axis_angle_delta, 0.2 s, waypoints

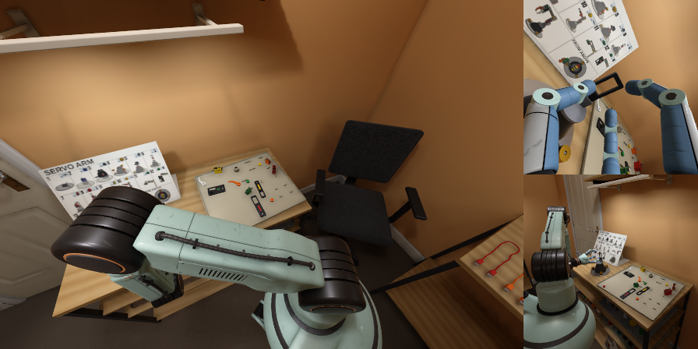R 517 164 960, 92 -40 -1, -33 -78 53, 44, tips 0 -30 147, 26 15 146, -26 15 147. Base. Head -48 48. Camera 23 151 1553, 45 -50 -74, -74 -67 0

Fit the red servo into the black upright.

position: -0.6 -0.7 0.2; gripper: 4.6; thumb: 0.0 -0.1 0.0; index: 0.0 0.1 0.0; middle: 0.0 0.0 0.0
base: 0.0 0.0 0.0
